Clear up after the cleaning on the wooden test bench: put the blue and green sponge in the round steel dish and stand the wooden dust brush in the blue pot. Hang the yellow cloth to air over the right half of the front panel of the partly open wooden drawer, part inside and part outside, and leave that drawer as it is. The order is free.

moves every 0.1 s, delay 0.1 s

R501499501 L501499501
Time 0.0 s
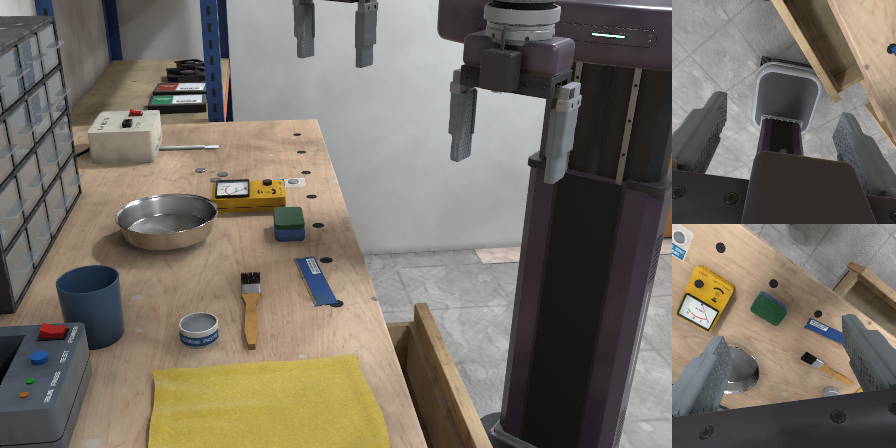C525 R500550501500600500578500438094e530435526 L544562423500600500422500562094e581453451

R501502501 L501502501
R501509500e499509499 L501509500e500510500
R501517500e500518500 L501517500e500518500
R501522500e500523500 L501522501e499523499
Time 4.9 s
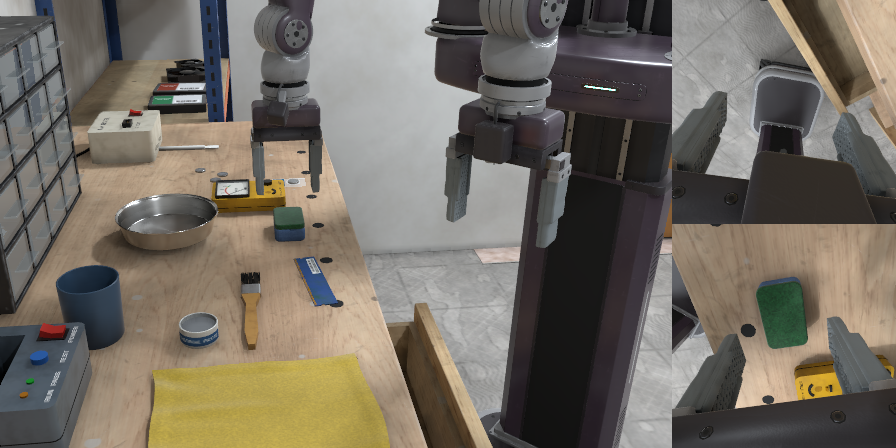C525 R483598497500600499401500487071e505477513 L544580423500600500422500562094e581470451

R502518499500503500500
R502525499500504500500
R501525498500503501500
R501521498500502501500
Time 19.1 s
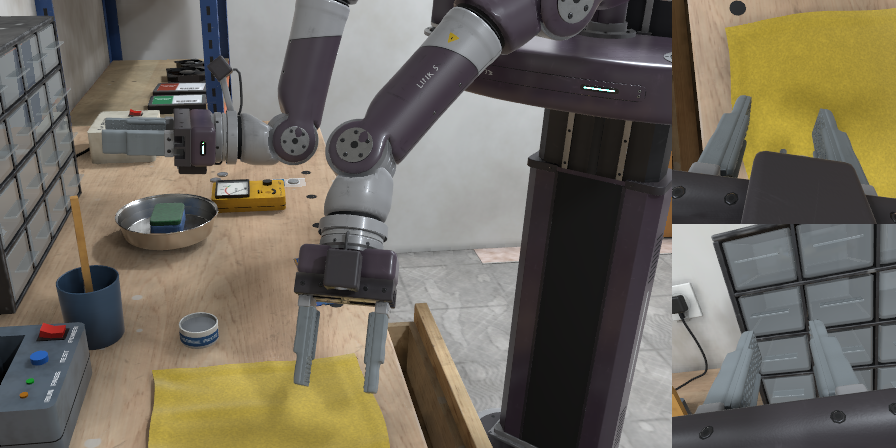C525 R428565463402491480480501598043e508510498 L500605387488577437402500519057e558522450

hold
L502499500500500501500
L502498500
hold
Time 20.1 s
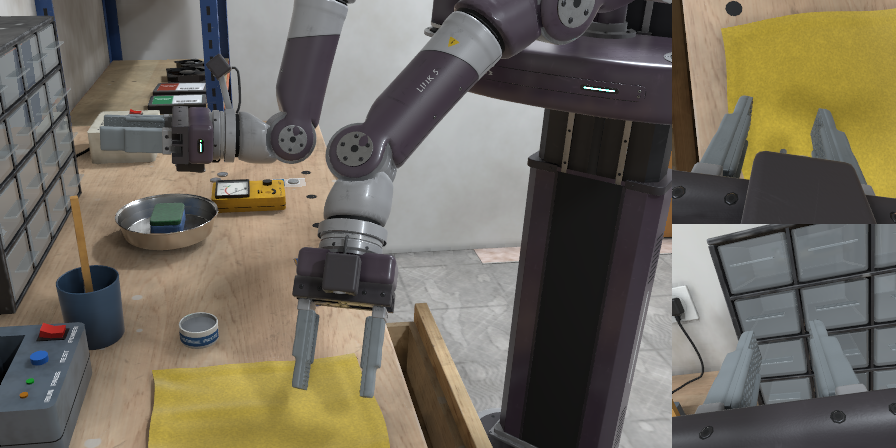C525 R428565464402491481481500598043e508509498 L500605386487577437402499519053e558522450

hold
R501499500
hold
L502501500
L502505498
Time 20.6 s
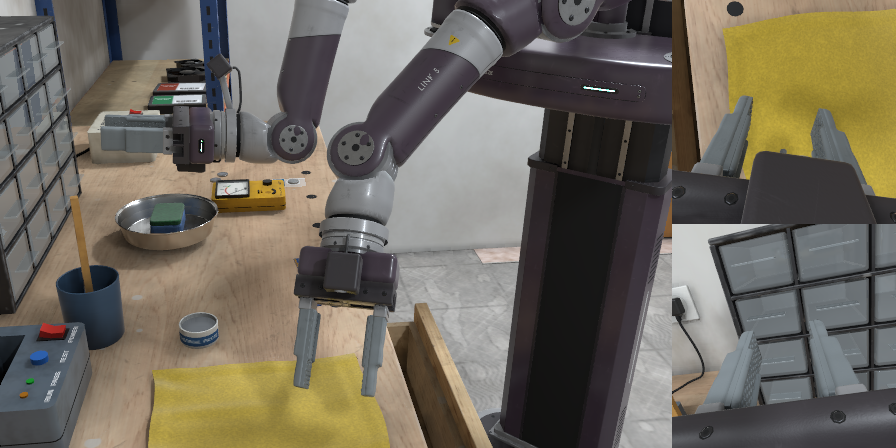C525 R428565463402491481481500598043e508509498 L500605386487577437402499519053e558522450

L502510496
L503513496500501500500
L503513496
L502510498
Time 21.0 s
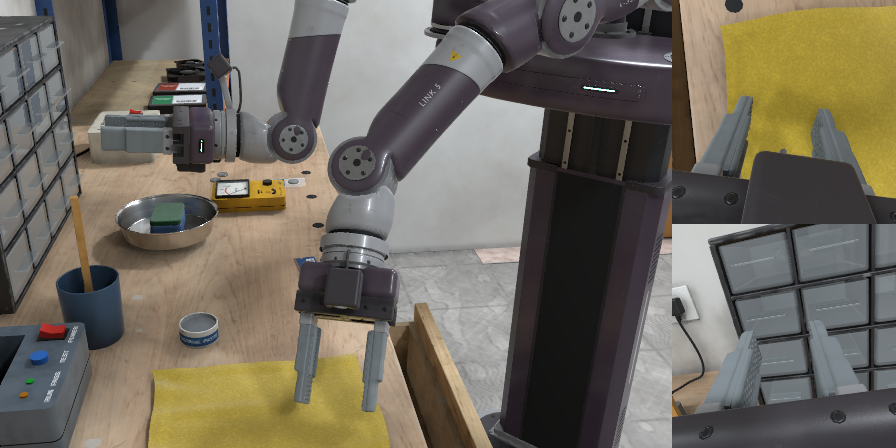C525 R428565463402491481481500598043e508509498 L500610384487577437402500520053e559528449

L502506500
hold
L503501500500500500490
R501499500 L504502500500500500490
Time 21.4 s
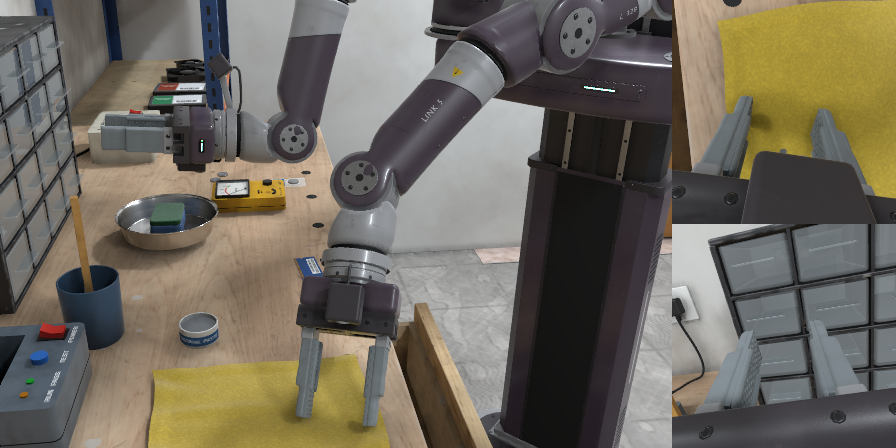C525 R428565464402491481481500598043e508509498 L500612384487576437402500520053e559530449

L504501501500500500490
L504501501501500500490
L504501501501500500490
L504501501500500500490
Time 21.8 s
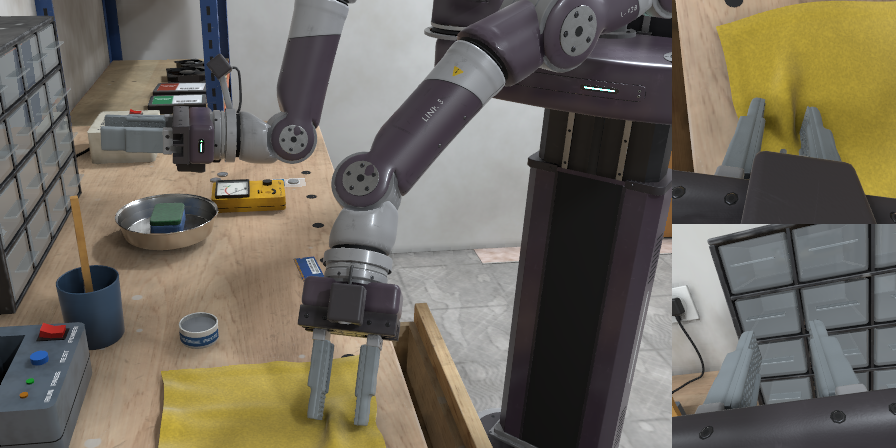C525 R428565464402491481481500598043e508509498 L501612384487576437402500520033e559529449

L505501500500500500490
L504501500500500500490
L504501500501500500490
L504501500501500500493
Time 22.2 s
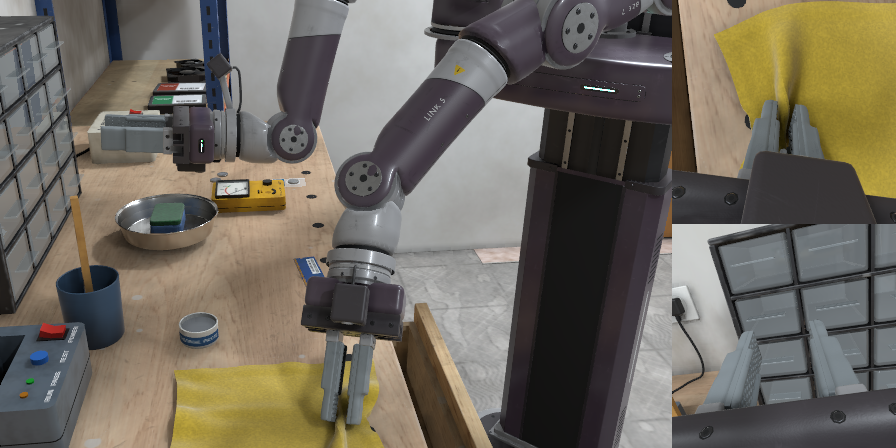C525 R428565464402491481481500598043e508509498 L502612384486576437402499520013e559529449

L504501500500500499493
hold
hold
L504494501501499500500
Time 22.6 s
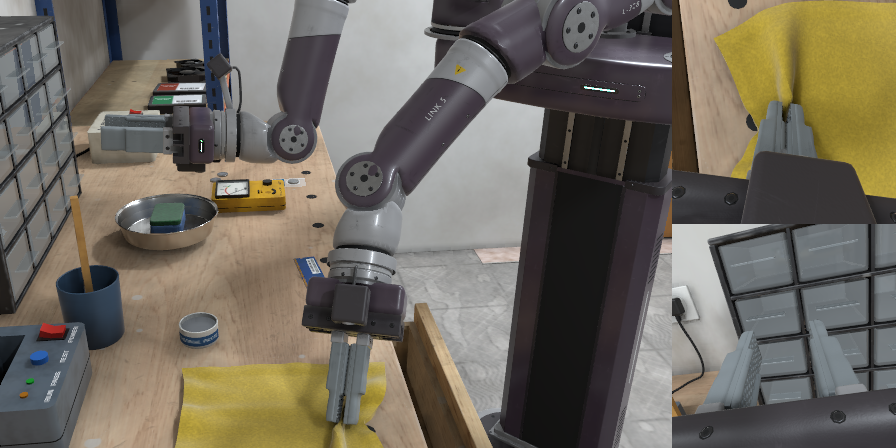C525 R428565464402491481481500598043e508509498 L502612384487576437402500520005e559529449

L505485501503497500490
L507469503505496500500
L510457507507494500500
L514451513509492499500
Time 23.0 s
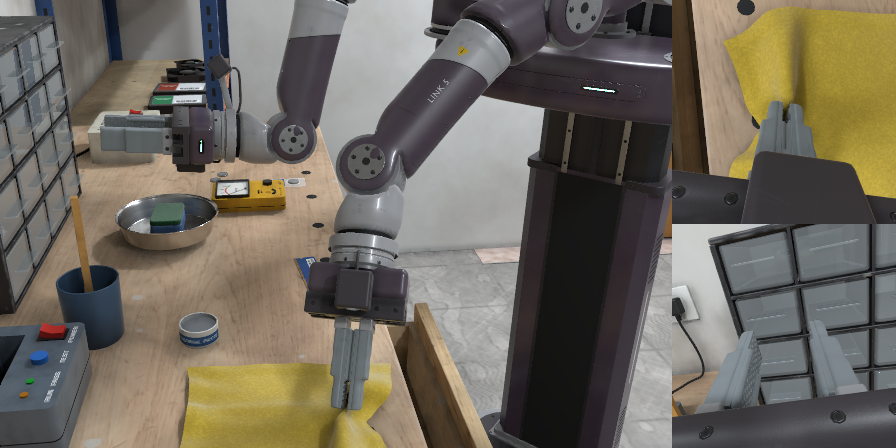C525 R428565463402491481481500598043e508509498 L503603384489579440401499517004e560515448

L517451519510491499500
L520453526511490499500
L523457532511490499500
L524462539511490499500
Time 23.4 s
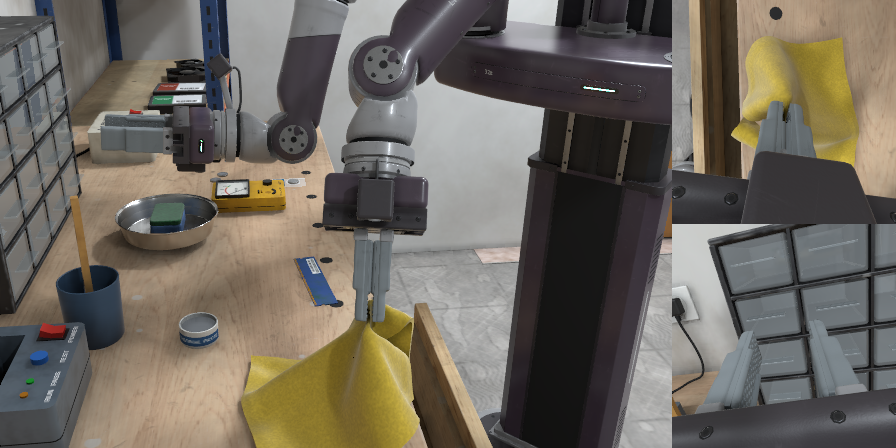C525 R428565464402491481481500598043e508509498 L509586392495586449400498505004e563498450

L524468544511491499500
L523474548509492498500
L522481549507494498500
L518488545505496499500
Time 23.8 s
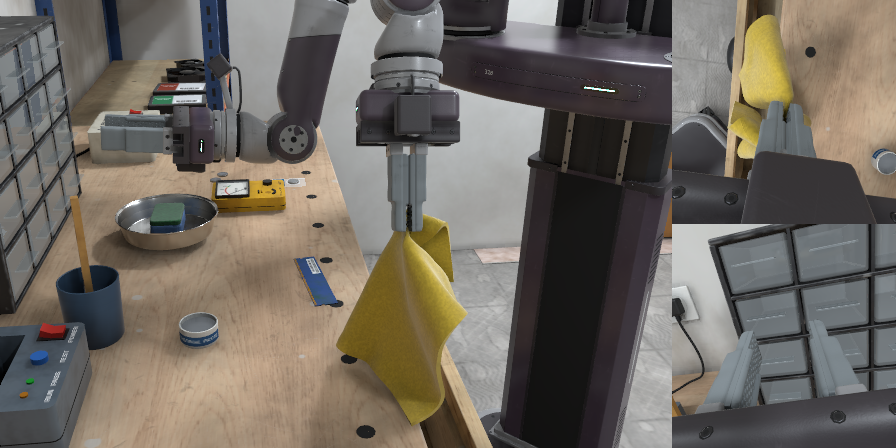C525 R428565463402491481481500598043e508509498 L519572410501592461400498493004e569479458

L515493539
L511497527502498499500
L506499516
L503500508
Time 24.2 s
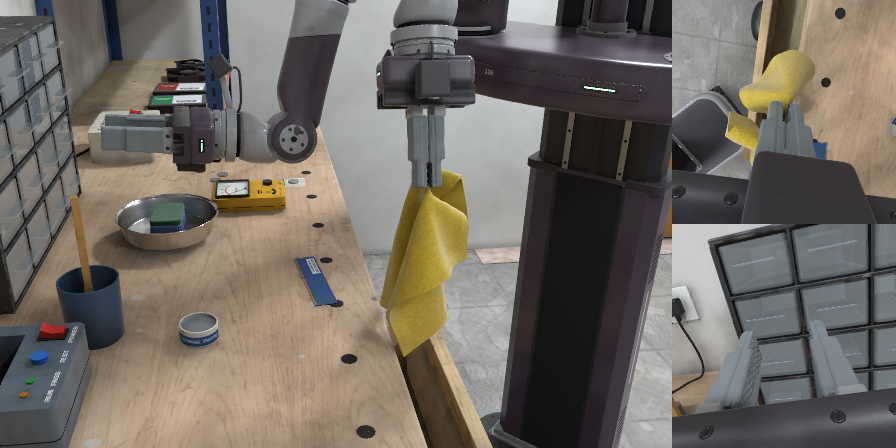C525 R428565464402491481481500598043e508509498 L525568426503594465401499489004e573470466

hold
hold
hold
hold
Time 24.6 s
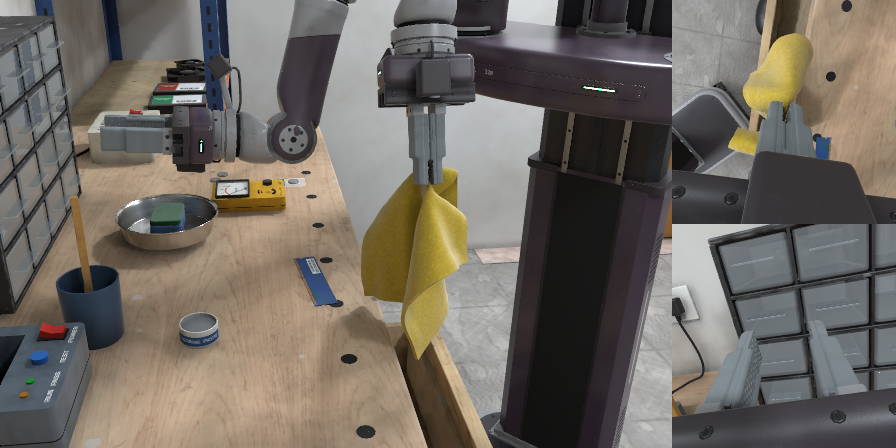C525 R428565463402491481481500598043e508509498 L525568428504594466401500489004e573470467

hold
hold
hold
hold
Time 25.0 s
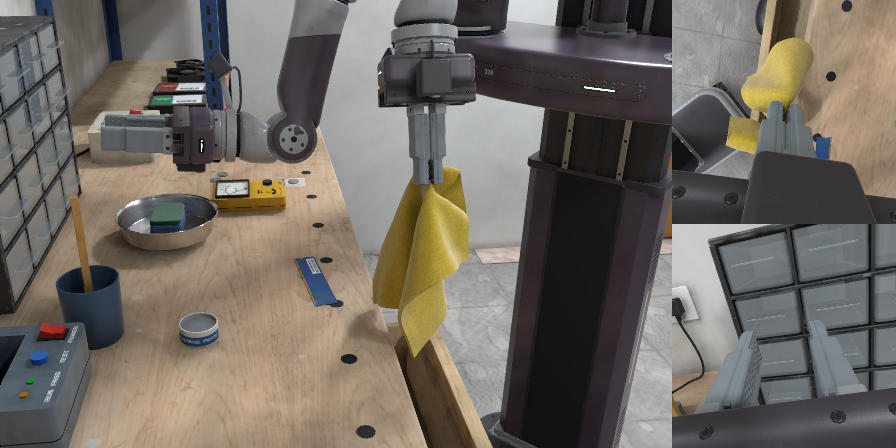C525 R428565463402491481481500598043e508509498 L525568428504594466401500489004e573470467

hold
hold
hold
hold
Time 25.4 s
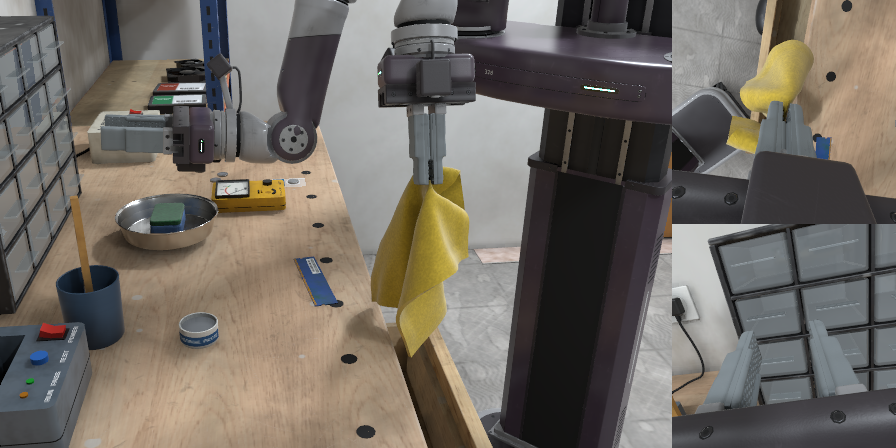C525 R428565463402491481481500598043e508509498 L525568428504594466401500489004e573470467

hold
L502507501
L502517501
L503528501
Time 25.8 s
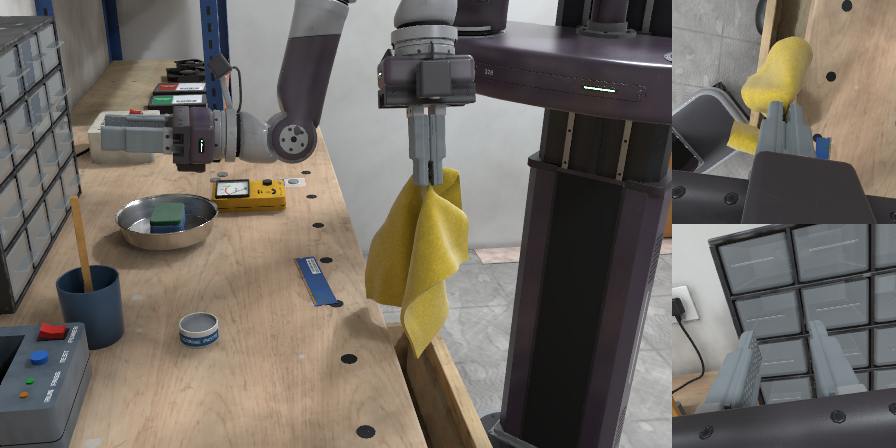C525 R428565464402491481481500598043e508509498 L525570428504594466401500488004e573471467

L504537502
L505542501
L505542500
L507541501
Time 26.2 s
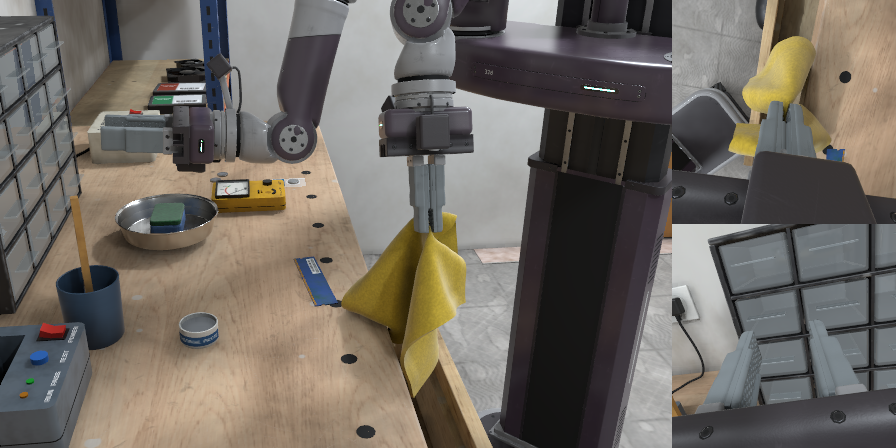C525 R428565463402491481481500598043e508509498 L526585428505594466401501488004e568480465

L510539502
L515536502
L521532503
L527528504
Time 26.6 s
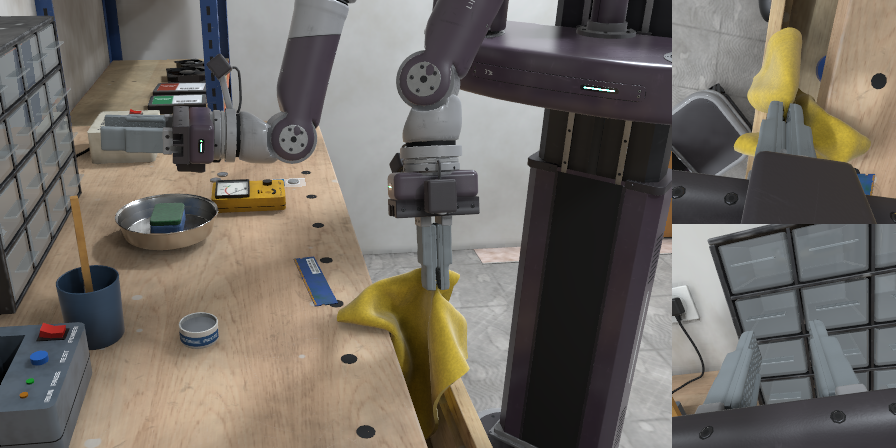C525 R428565463402491481481500598043e508509498 L531604429504594466401500488004e564493462

L531525504
L530525505
L527526506
L521527505
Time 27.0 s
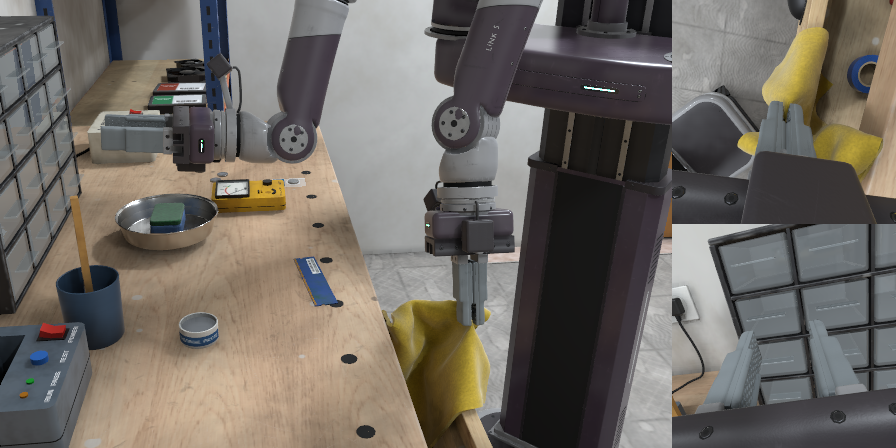C525 R428565464402491481481500598043e508509498 L542615430504594466401500489004e566497461

L517528503
L513529501
L509527500
L507521500
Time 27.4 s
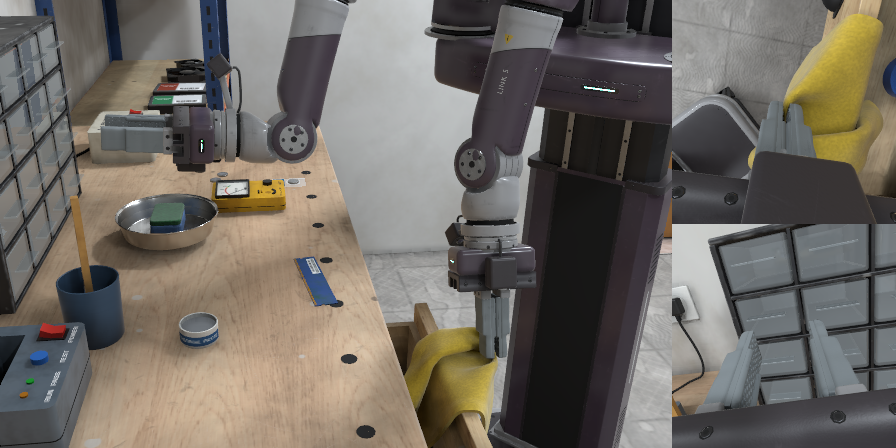C525 R428565463402491481481500598043e508509498 L550629431504594466401500488004e569511461

L505514500
L502506500
hold
hold
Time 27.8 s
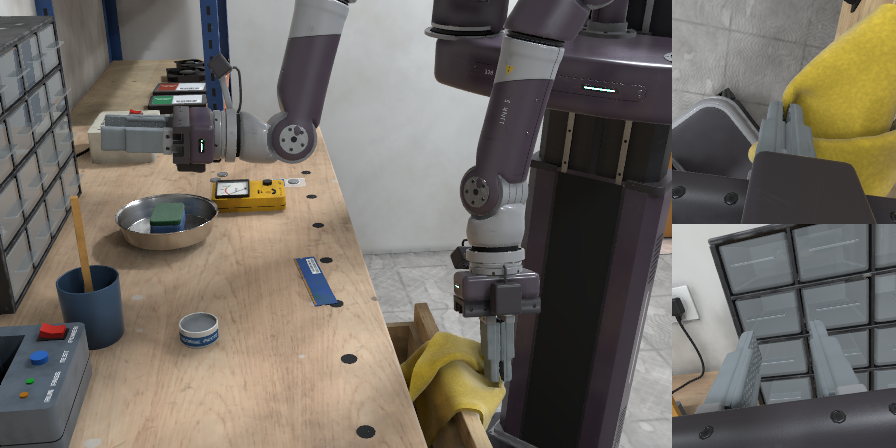C525 R428565463402491481481500598043e508509498 L551635431504594466401500489004e569515460

hold
hold
hold
L501500500
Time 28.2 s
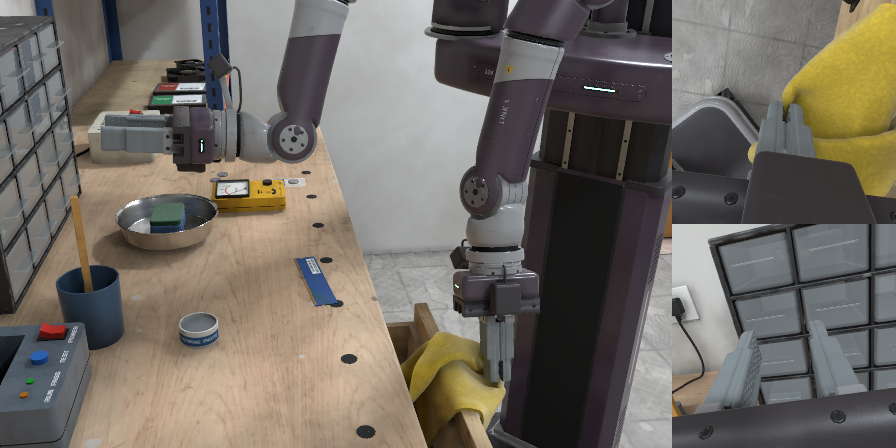C525 R428565463402491481481500598043e508509498 L551635431504594466401500489004e569515460

hold
hold
hold
L501499501500500500535
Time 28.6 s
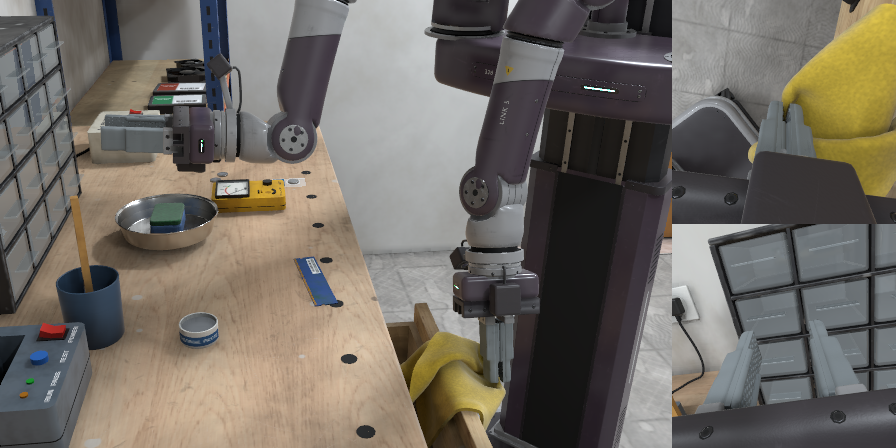C525 R428565463402491481481500598043e508509498 L551635431504594466401500489004e569515460

hold
L501499500
hold
L502495500
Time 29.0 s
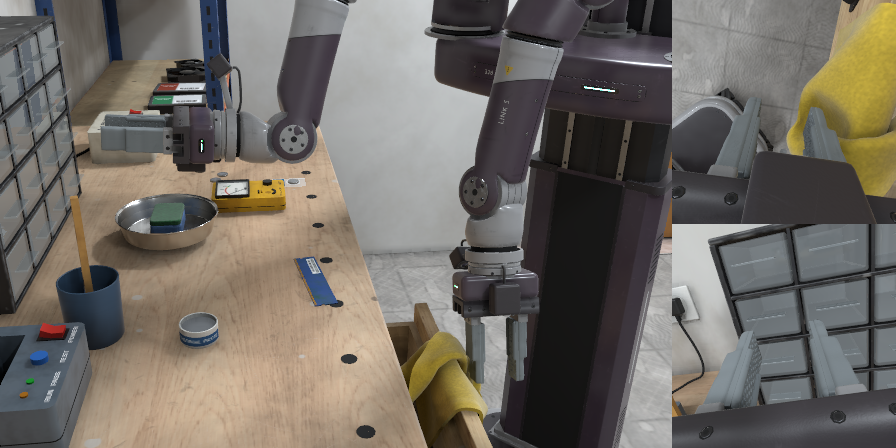C525 R428565463402491481481500598043e508509498 L551635431504594466401500489039e569515460

L504489501
L506477500
L509463498
L512454494
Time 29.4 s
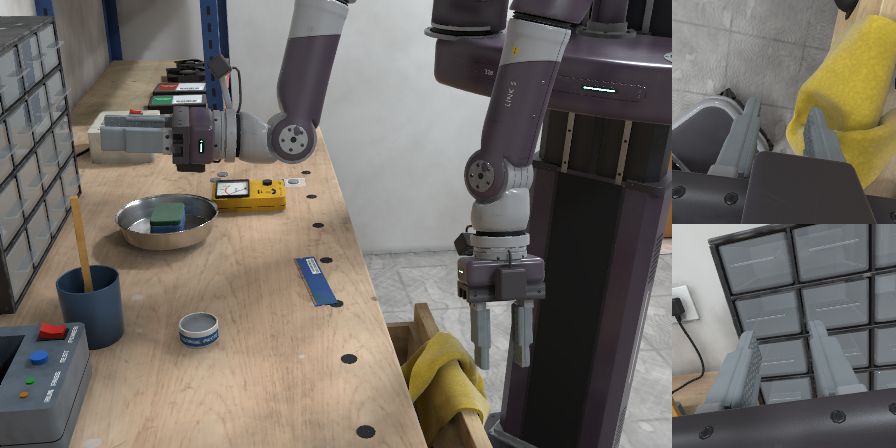C525 R428565463402491481481500598043e508509498 L553625431503594466401500489039e572505461

L514451487
L514455483
L512461483
L509471486
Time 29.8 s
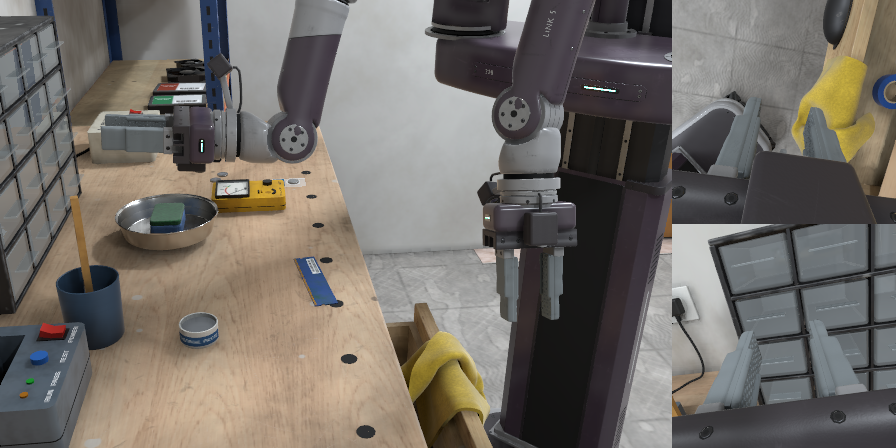C525 R428565463402491481481500598043e508510498 L557607425503594466401499489039e578491459

L506482491
L504490495
hold
Re501501500 Le495498497
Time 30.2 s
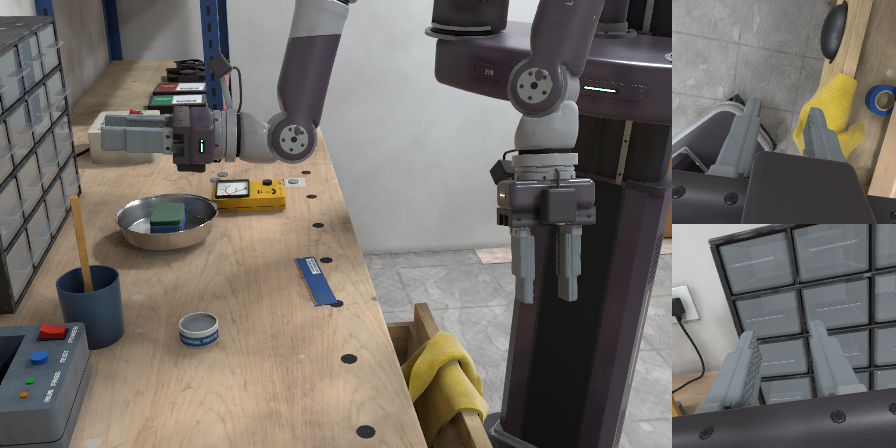C525 R428565463402491481481500598043e508510498 L559601422504594466401500489039e581483457

hold
hold
hold
hold
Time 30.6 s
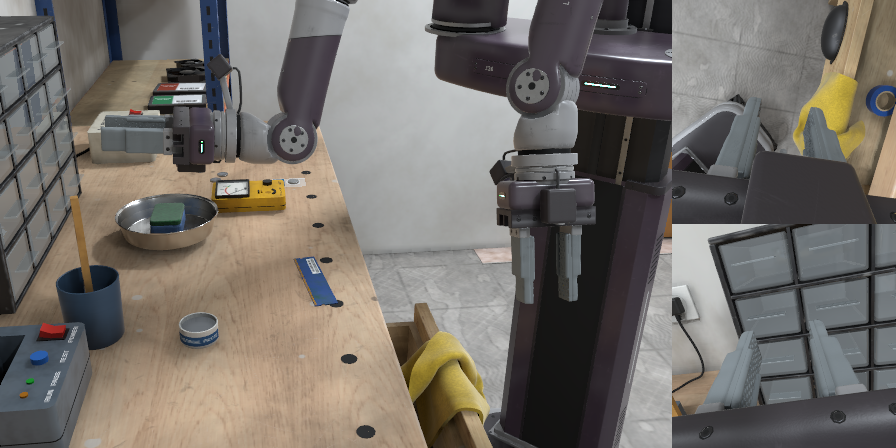C525 R428565463402491481481500598043e508510498 L559601422504594466401500489039e580482456

hold
hold
hold
hold
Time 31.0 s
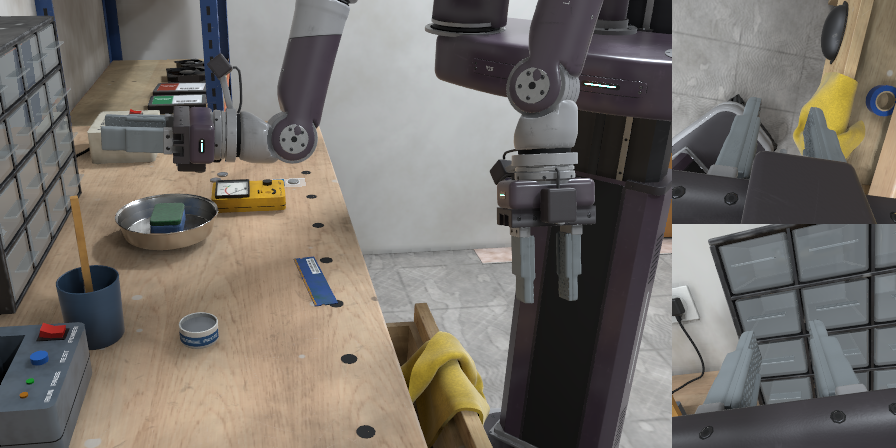C525 R428565463402491481481500598043e508510498 L559601422504594466401500489039e580482456

hold
hold
hold
hold
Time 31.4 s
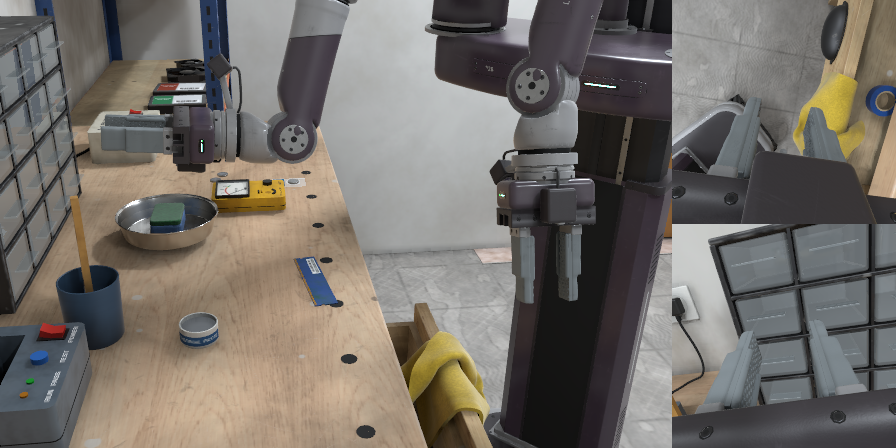C525 R428565463402491481481500598043e508510498 L559601422504594466401500489039e580482456

done
